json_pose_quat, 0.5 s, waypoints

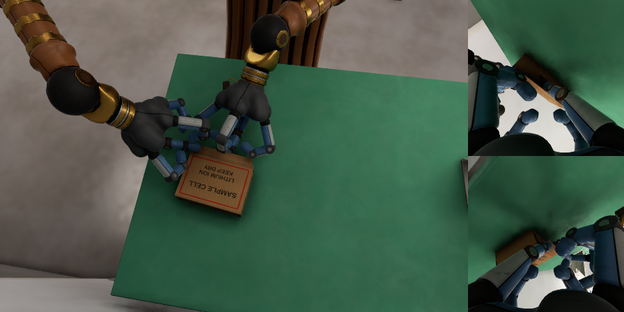R 563 -146 56, -7 61 -79, -13 78 61, 11, tips 0 4 177, 34 0 133, 0 35 132, -34 0 132. L 569 -69 41, 76 -23 -60, -58 17 -80, 19, tips 0 4 181, 34 0 132, 0 -34 132, -34 0 132. Base. Camera 832 14 708, -37 -9 -93, -15 99 -3
{"right": {"position": [0.563, -0.146, 0.056], "rotation": [0.010, 0.075, -0.943, -0.325], "gripper": 0.011, "thumb": [0.000, 0.004, 0.177], "index": [0.034, 0.000, 0.133], "middle": [0.000, 0.035, 0.132], "ring": [-0.034, 0.000, 0.132]}, "left": {"position": [0.569, -0.069, 0.041], "rotation": [0.265, -0.535, 0.717, -0.360], "gripper": 0.019, "thumb": [0.000, 0.004, 0.181], "index": [0.034, 0.000, 0.132], "middle": [0.000, -0.034, 0.132], "ring": [-0.034, 0.000, 0.132]}, "base": [0.000, 0.000, 0.000]}

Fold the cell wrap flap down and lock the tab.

{"right": {"position": [0.563, -0.145, 0.053], "rotation": [0.010, 0.075, -0.943, -0.324], "gripper": 0.022, "thumb": [0.000, -0.008, 0.183], "index": [0.034, 0.000, 0.132], "ring": [-0.034, 0.000, 0.133]}, "left": {"position": [0.568, -0.070, 0.044], "rotation": [0.265, -0.534, 0.716, -0.362], "gripper": 0.003, "thumb": [0.000, -0.014, 0.170], "index": [0.035, 0.000, 0.132]}}
